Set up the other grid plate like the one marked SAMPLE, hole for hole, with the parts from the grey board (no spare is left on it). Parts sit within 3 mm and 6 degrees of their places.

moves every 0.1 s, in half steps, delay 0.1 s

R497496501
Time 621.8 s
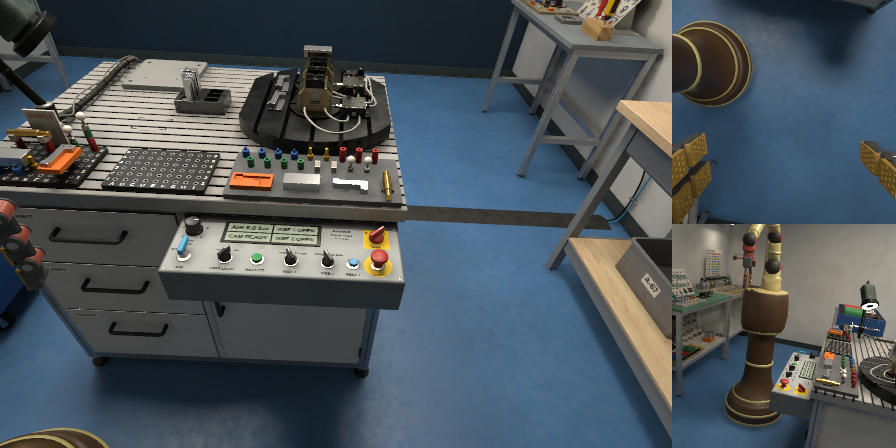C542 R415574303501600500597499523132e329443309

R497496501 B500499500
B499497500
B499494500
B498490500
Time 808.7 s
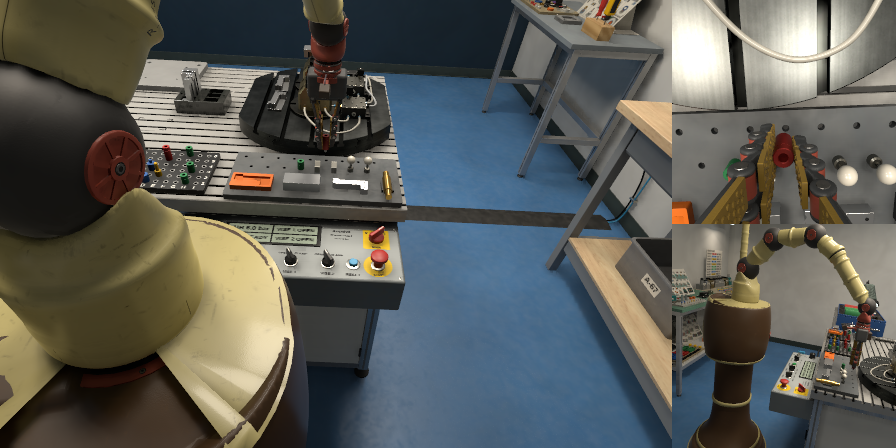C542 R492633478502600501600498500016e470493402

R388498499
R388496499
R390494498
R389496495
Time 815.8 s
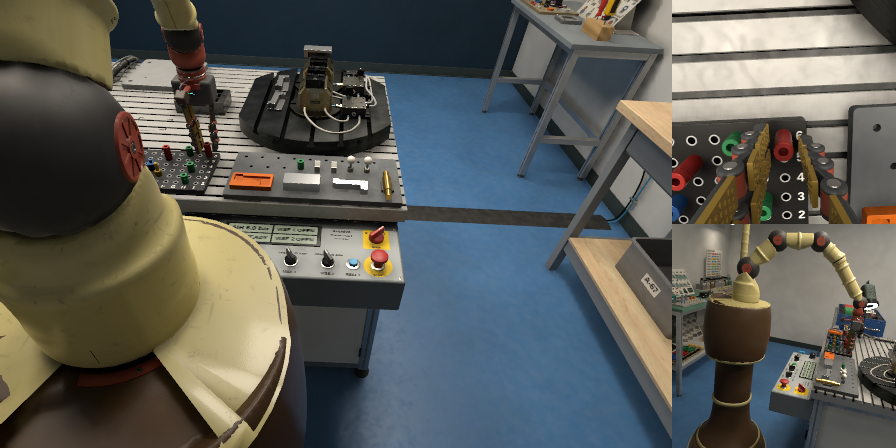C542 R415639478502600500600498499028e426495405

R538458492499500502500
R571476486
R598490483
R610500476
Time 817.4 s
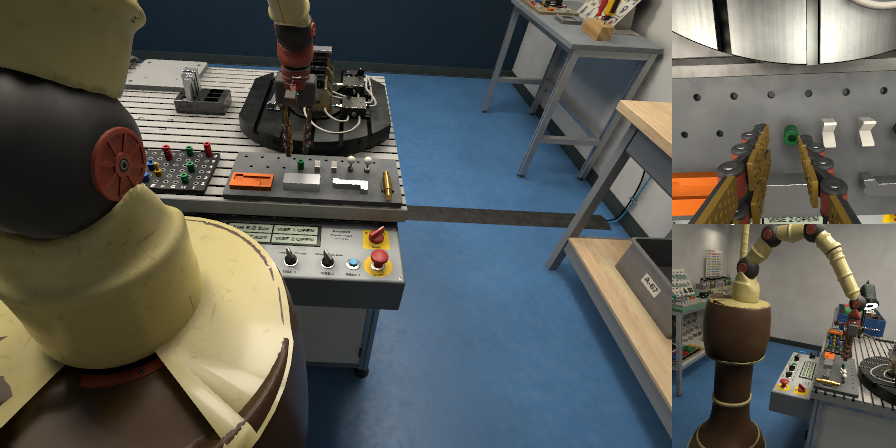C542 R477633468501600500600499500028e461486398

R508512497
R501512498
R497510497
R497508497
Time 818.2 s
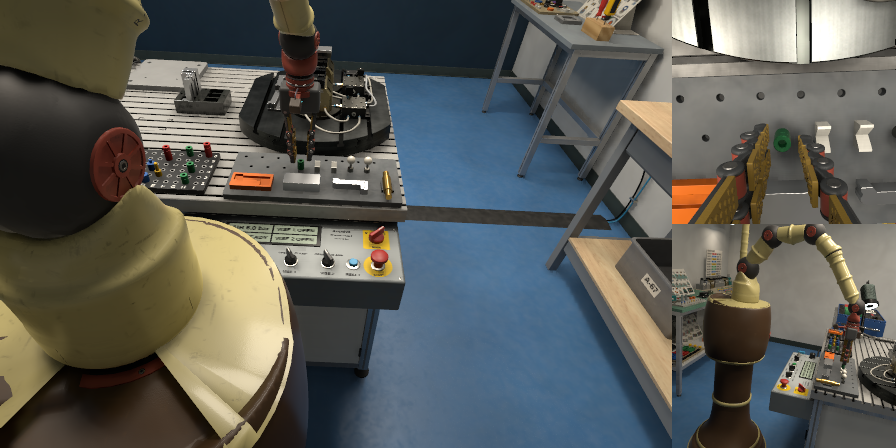C542 R479637467501600500600499500028e462489400

hold
hold
hold
R497496497
R494496498
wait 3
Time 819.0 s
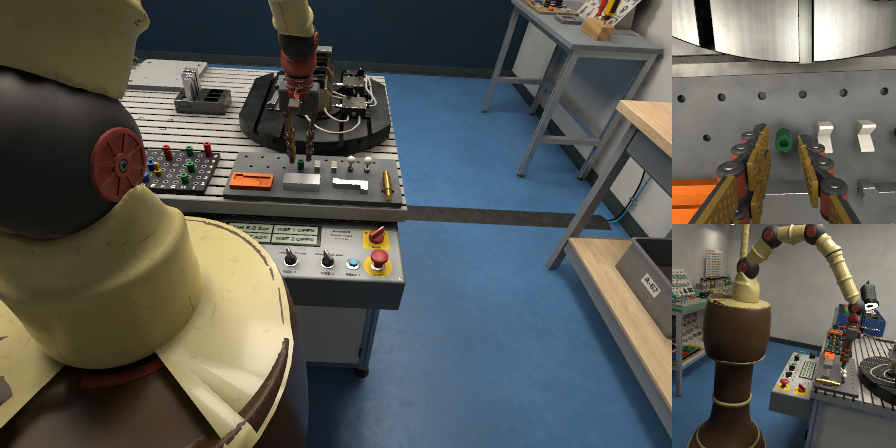C542 R478637467501600500600499500028e462489400

R500500496
R502504496
R500510496500502500500
R500512496
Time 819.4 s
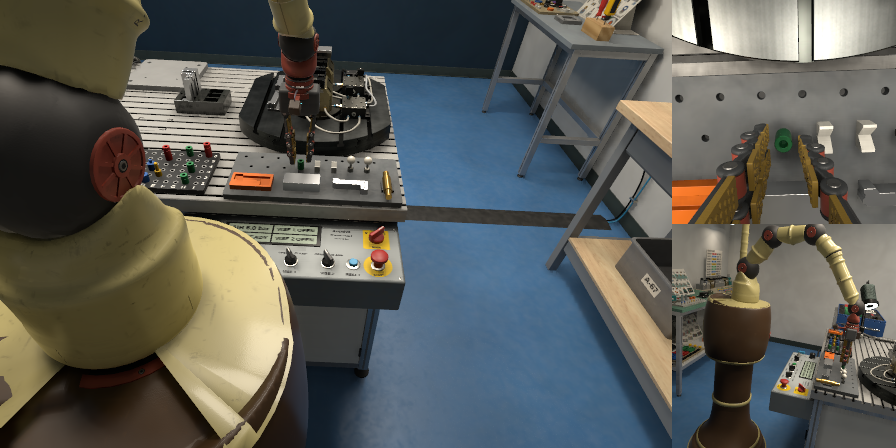C542 R478638467501600500600499500028e462489400

R498514495
R499514497502500501500
R499512497
R500508496
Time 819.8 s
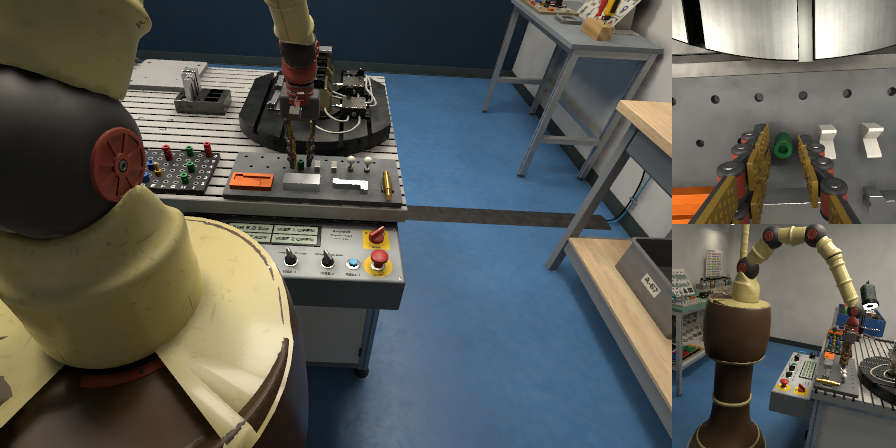C542 R478642467501600500600499499028e463491401

R500504496
R499502497
R499502497
hold
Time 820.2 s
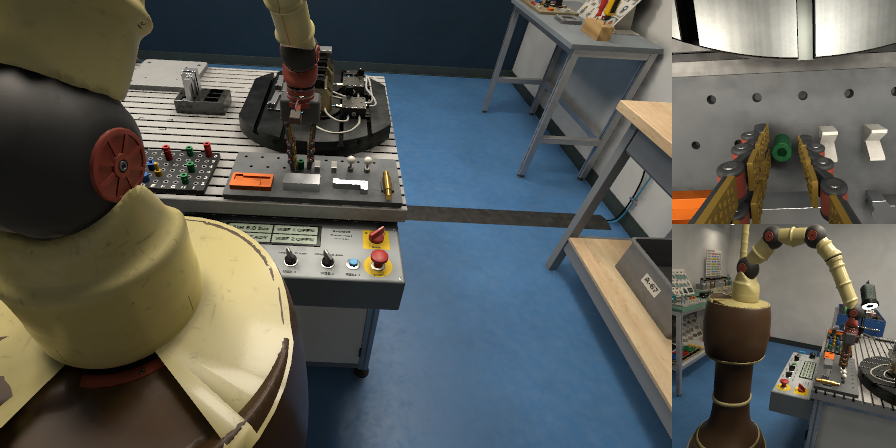C542 R479644467501600500600499499028e463492401

hold
hold
R497496497500500500472
hold
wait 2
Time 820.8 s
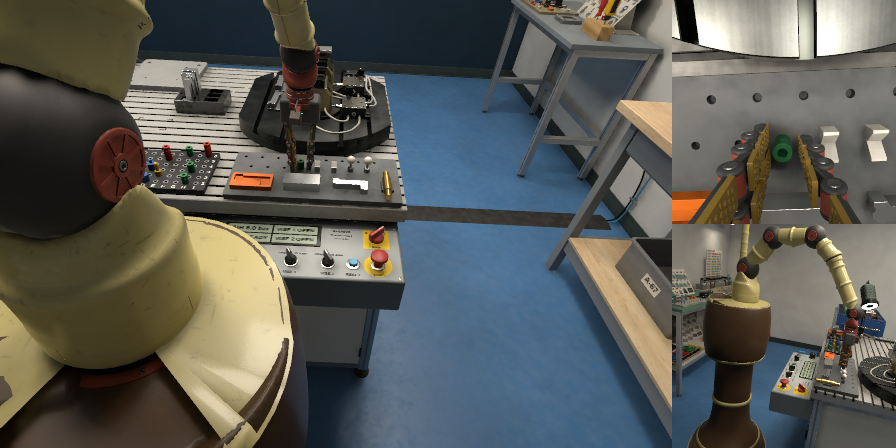C542 R479644467501600500600499499028e463493402

hold
hold
hold
hold
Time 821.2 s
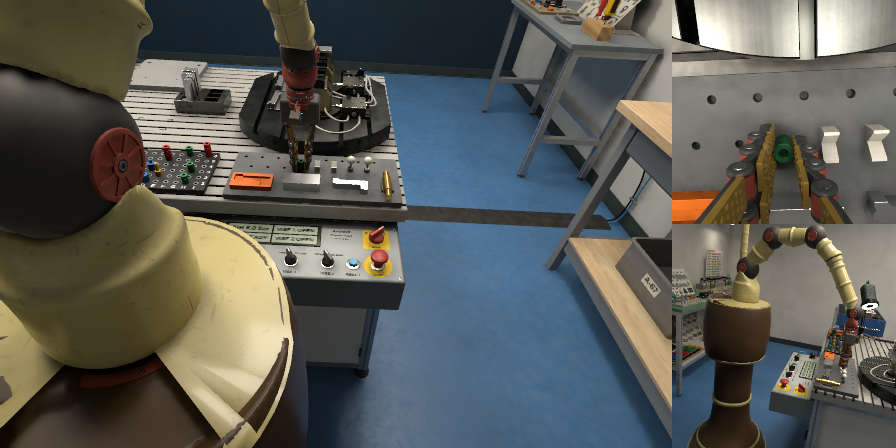C542 R478644467501600500600499499016e463493402

hold
hold
R499490497
R499482497
R499468497
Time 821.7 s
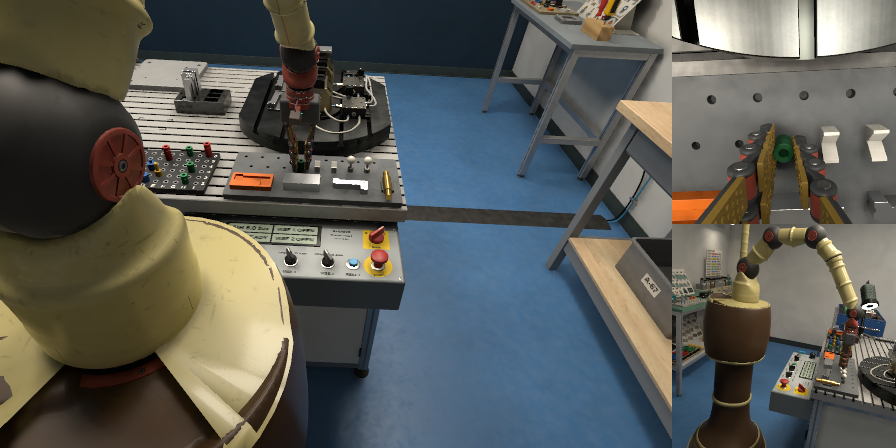C542 R478644467500600500600500499016e463493401

R499456497
R497438497
R490432498499500497500
R470438505
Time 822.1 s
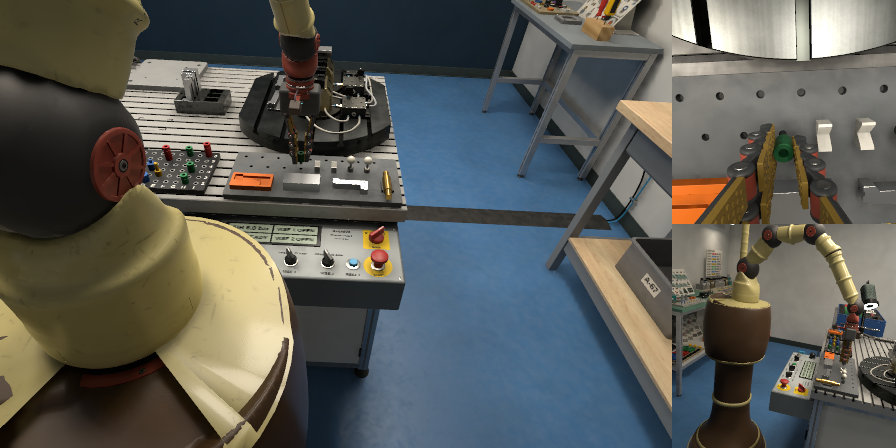C542 R478636466501600500600499499016e462487398

R442460508
R415480512
R399492514
R392496515
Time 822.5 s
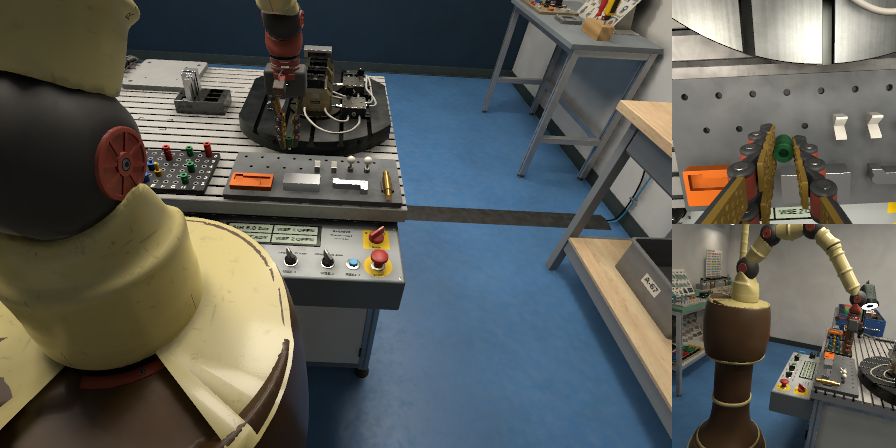C542 R469628468502600500600498499016e456482397

R392496515
R394494516
R396494515
R401496515
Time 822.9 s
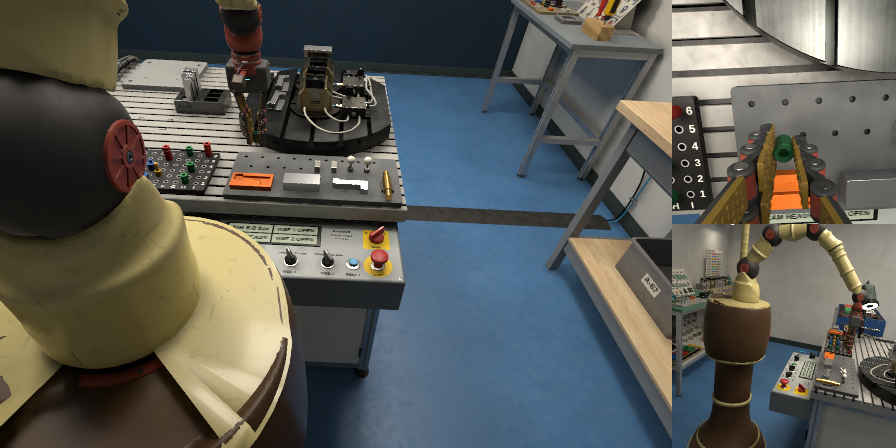C542 R447627472502600500600497499016e444483398

R408496513
R419498512
R433496511
R444498509
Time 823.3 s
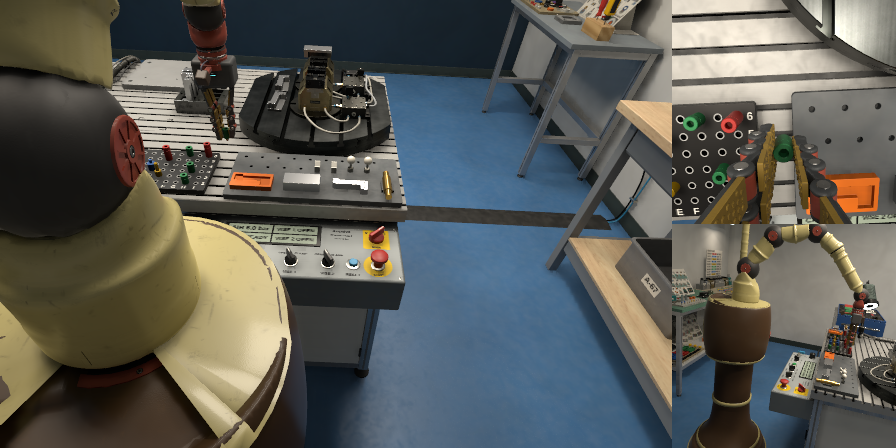C542 R428627475502600500600498499016e434484400

R453496509
R463496506
R470496505
R480500502
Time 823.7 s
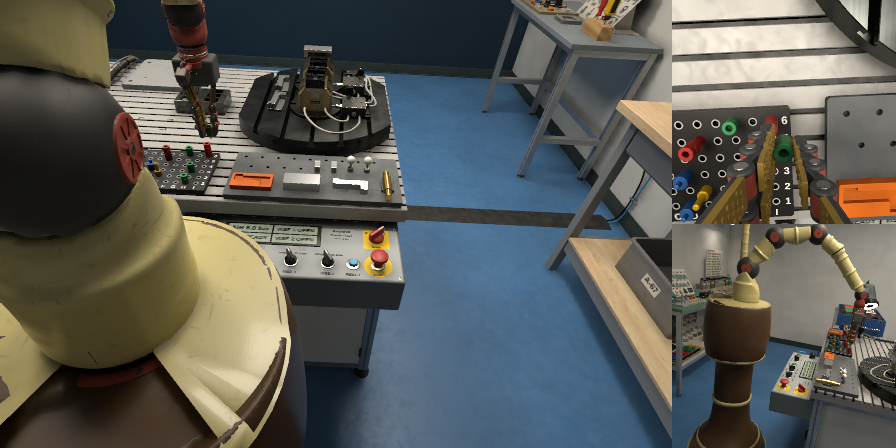C542 R418627477502600500600498499016e429486400

R488504502
R496508500
R498508499
R501508498
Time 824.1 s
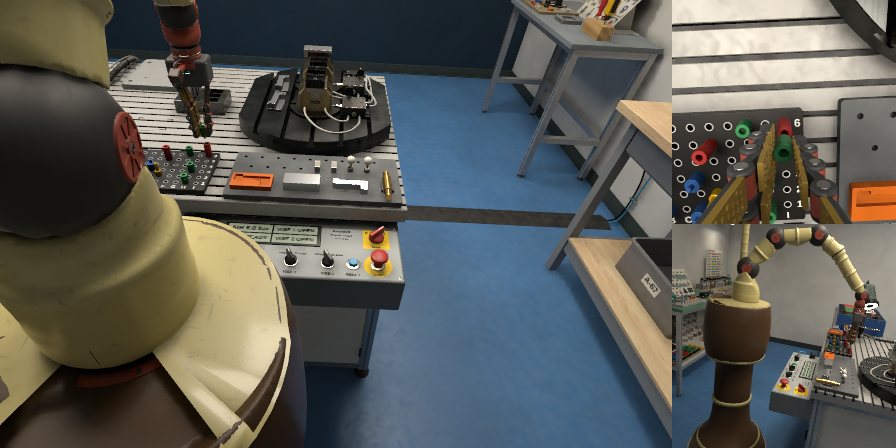C542 R414629478502600500600498499016e427488401

R503506499
R503504497
R503502499
R501500498
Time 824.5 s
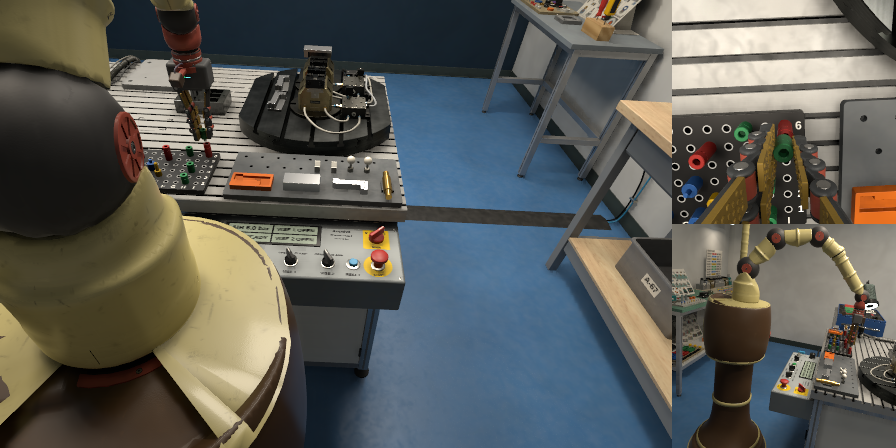C542 R414631478502600500600498499016e427489402

hold
hold
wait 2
R503496497
R505496498
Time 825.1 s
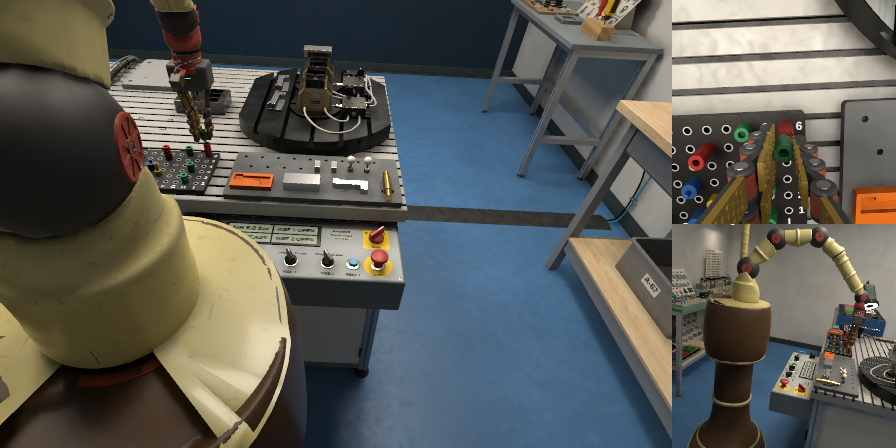C542 R414631478502600500600498499016e426489402

hold
hold
R503498499
hold
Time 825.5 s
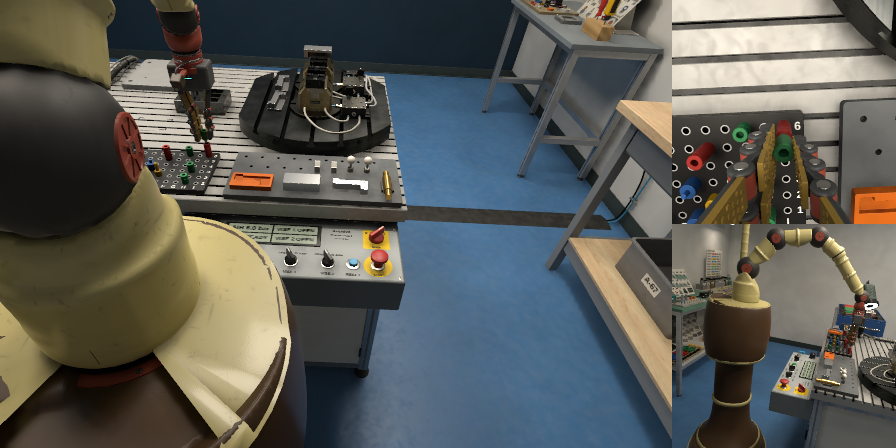C542 R415631478502600500600498499016e427489402

hold
R503496497
hold
R502498496
R502502496
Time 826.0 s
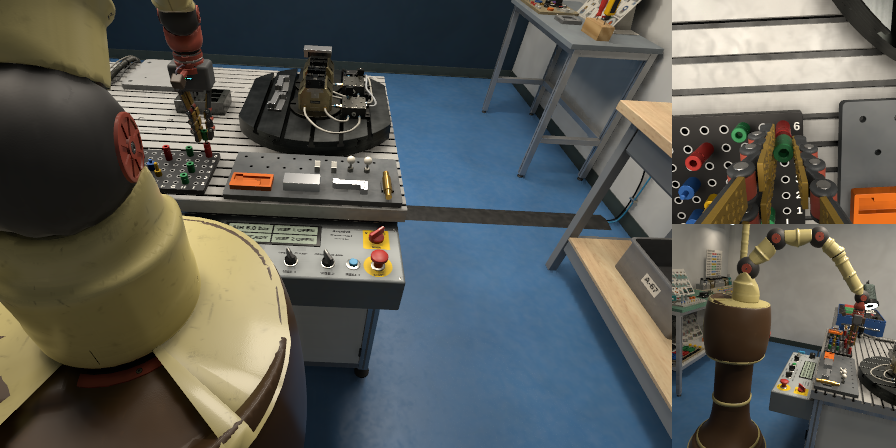C542 R415631478502600500600498499016e427489402

R502504496
R503504499
R503502499
R503502499
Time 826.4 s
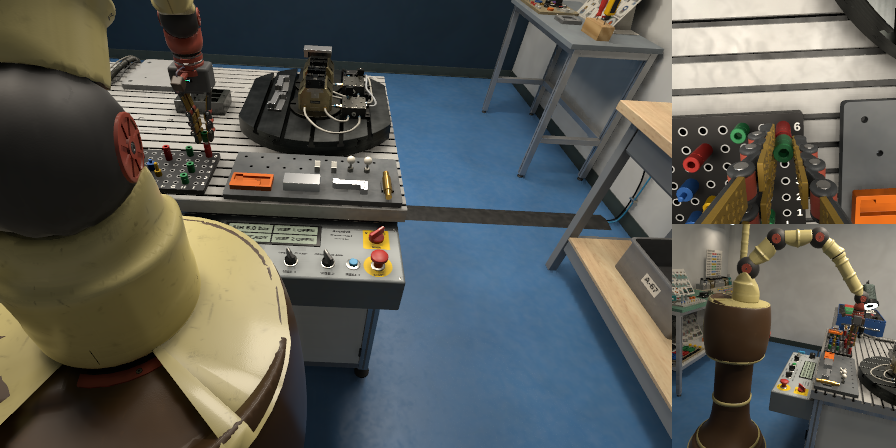C542 R415633478502600500600498499016e427490402

hold
R501502498
R501502498
R502504496
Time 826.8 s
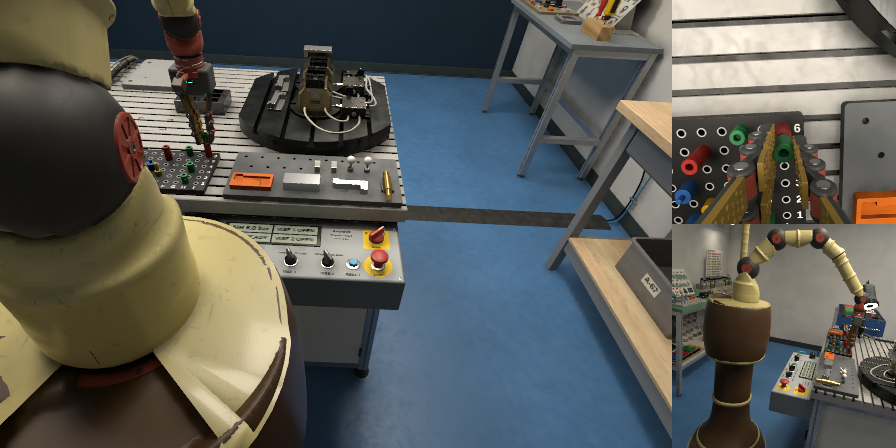C542 R415634478502600500600498499016e427491403

R503502497
R503502497
hold
hold
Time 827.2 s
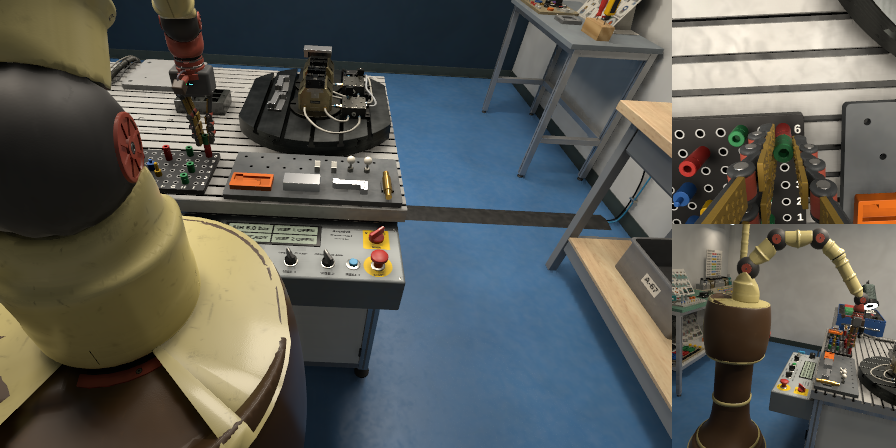C542 R415634478502600500600498499016e427491403

R502502496500500500514
R502502496500500500510
hold
hold
R503496499
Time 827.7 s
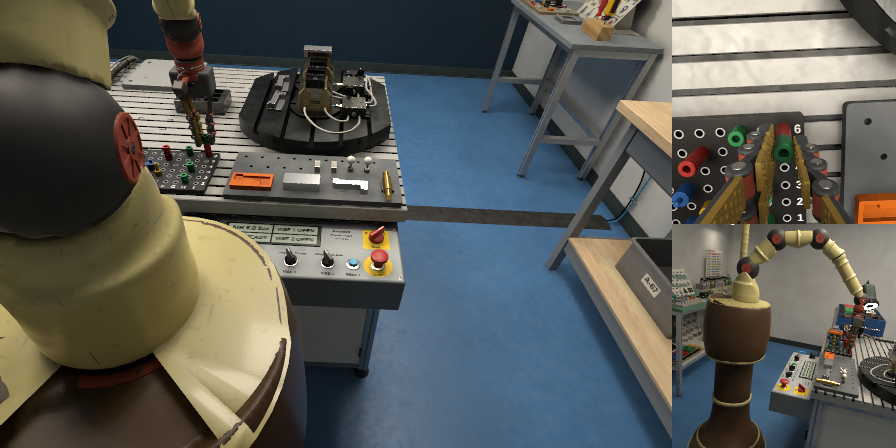C542 R415635478502600500600498499021e427492403

hold
hold
hold
R501496498
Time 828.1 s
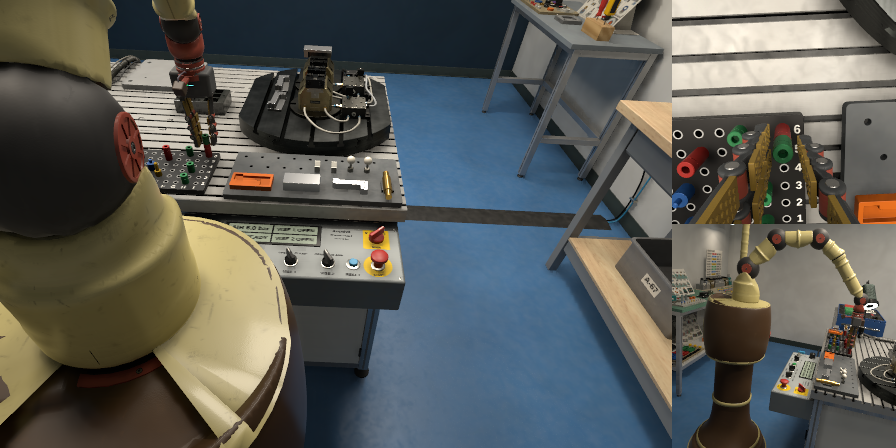C542 R415635478502600500600498499026e427492403

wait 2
R501490498500500500497
R501482498
R501468498
R505460498501500503507
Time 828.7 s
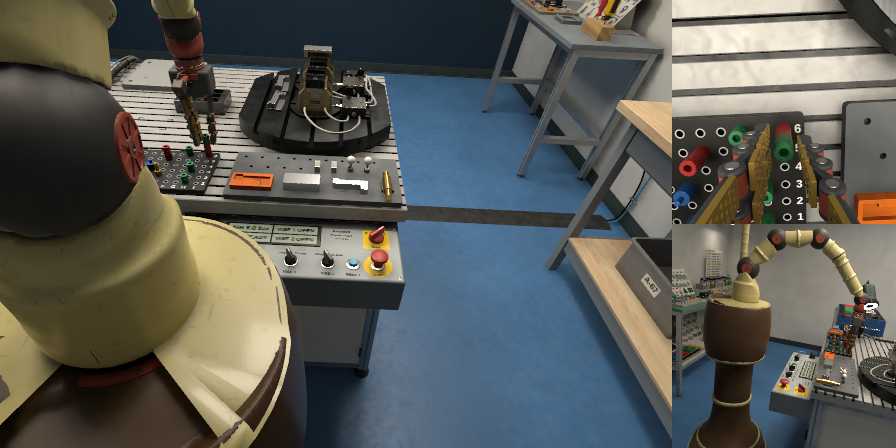C542 R415634478502600500600498499026e427491403

R523460497
R549472492
R576486489
R595496485
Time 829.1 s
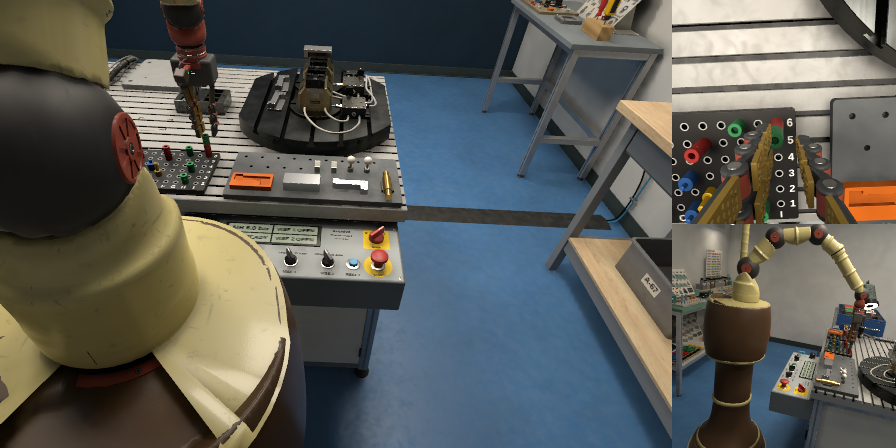C542 R419627477501600500600499499023e430486400

R607500482
R610500481
R609498483
R608496485
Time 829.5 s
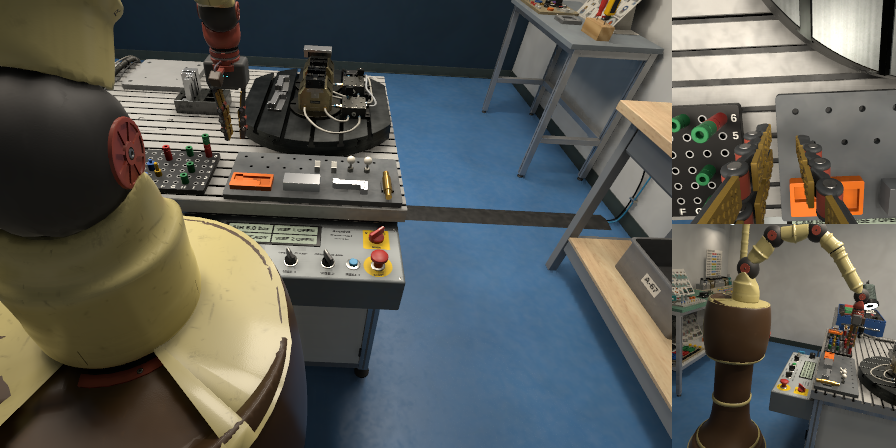C542 R439627474500600500600500499023e440484399

R606496484
R606496484
R607496482
R606498479
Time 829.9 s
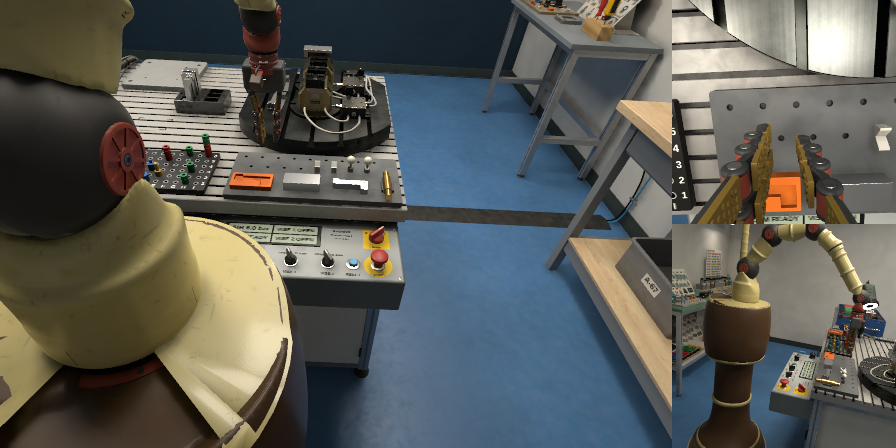C542 R460627472500600500600500499023e452483398

R599500481
R588502482499498497500
R570502488
R552504489
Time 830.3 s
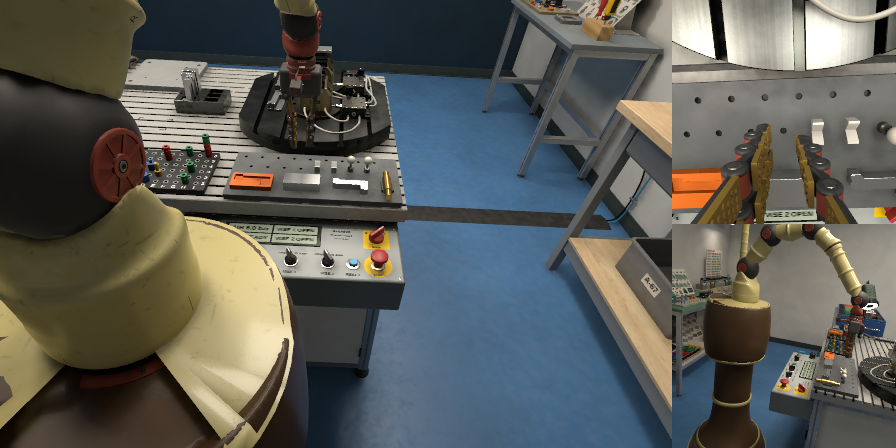C542 R481628469500600500600500499023e463483397

R534512492
R518518492
R509524495
R502522496
